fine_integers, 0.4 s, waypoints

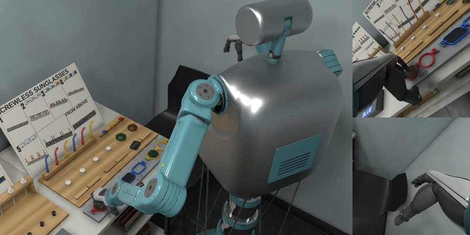R 485 -201 309, 0 0 -100, 100 0 0, 96, tips 15 -12 123, 21 106 124, 4 106 125. L 146 517 21, 2 -3 -100, -87 -50 -1, 31, tips 15 -15 107, 16 -79 108, 6 -44 74. Base. Camera -757 772 1264, 66 -38 -65, -45 -89 7
48530,-20097,30865,-22209,-22218,6,9600,1503,-1191,12311,2122,10562,12426,404,10615,12531,14620,51664,2067,27110,-15649,549,3123,1535,-1510,10749,1585,-7882,10803,637,-4383,7378,0,0,0

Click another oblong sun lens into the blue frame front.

48527,-20107,30883,-22210,-22219,3,9600,1501,-1190,12311,2123,10560,12426,403,10614,12531,14608,51645,3854,27094,-15643,531,3122,1526,-1514,10744,1586,-7879,10755,638,-4384,7391,-2,-2,-3
